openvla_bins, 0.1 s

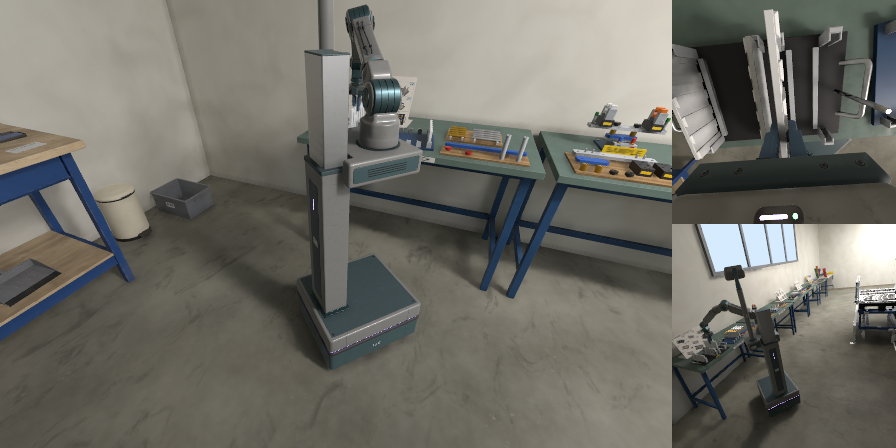R 110 -629 1649, 0 82 57, 92 22 -32, 12. Base. Camera 569, 0 -82 -57

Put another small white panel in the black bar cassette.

128 129 129 124 128 128 0 128 128 128
